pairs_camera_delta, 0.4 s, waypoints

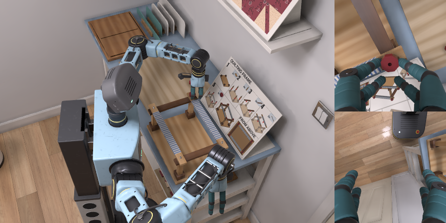R 157 283 1232, -2 65 76, -11 -76 64, 112, tips 19 -66 131, 19 66 131, -19 66 131, -19 -66 131. L 139 -85 1714, -1 65 76, 5 -76 65, 26, tips 19 20 131, 19 -22 131, -19 -16 130, -19 15 130. Base. Camera 2259, 1 -65 -76

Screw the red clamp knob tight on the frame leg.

R: position x=+0 y=+0 z=+0 rotation rx=+0.1 ry=+0.0 rz=+0.0 | L: position x=-10 y=+12 z=-10 rotation rx=-0.7 ry=+40.7 rz=+47.6 grip=-16 thumb thumb_x=+0 thumb_y=-7 thumb_z=-2 index index_x=+0 index_y=+12 index_z=-3 middle middle_x=+0 middle_y=+6 middle_z=-1 ring ring_x=+0 ring_y=-6 ring_z=-1 | base forward=+0 left=-1 turn_left=+0.0
